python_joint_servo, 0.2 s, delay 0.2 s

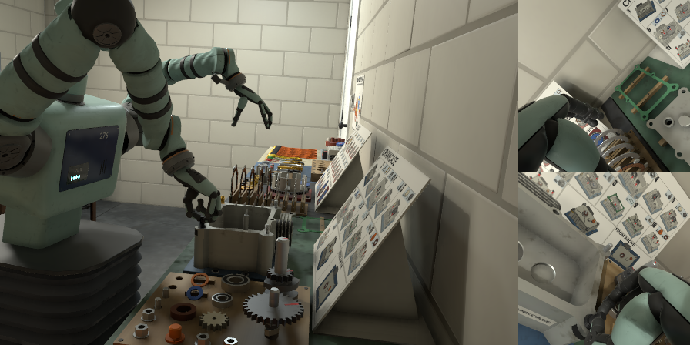R joints 139 39 -113 131 96 -78 154, 401 -35 964, -1 1 -100, 99 -16 -1, 1, tips 15 28 90, 16 45 92, 5 37 53. L joints 88 136 -57 128 130 -79 53, 353 424 1132, 0 0 -100, -99 -16 0, 81, tips 13 10 103, 18 -89 104, 3 -90 105. Torso joints 201. Camera 742 -872 1241, -26 95 -18, 96 28 6
right.servo_j([2.432, 0.679, -1.971, 2.294, 1.677, -1.356, 2.695])
right.gripper.move(0.001)
right.move_thumb(0.015, 0.028, 0.090)
right.move_index(0.016, 0.045, 0.092)
right.move_middle(0.005, 0.037, 0.053)
left.servo_j([1.543, 2.376, -0.987, 2.235, 2.267, -1.382, 0.933])
left.gripper.move(0.081)
left.move_thumb(0.013, 0.010, 0.103)
left.move_index(0.018, -0.089, 0.104)
left.move_middle(0.003, -0.090, 0.105)
torso.move(0.201)

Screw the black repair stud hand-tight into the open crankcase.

right.servo_j([2.636, 0.386, -2.121, 2.047, 2.270, -1.367, 3.028])
right.gripper.move(0.000)
right.move_thumb(0.016, 0.037, 0.086)
right.move_index(0.017, 0.036, 0.087)
left.servo_j([1.542, 2.374, -0.983, 2.235, 2.268, -1.383, 0.937])
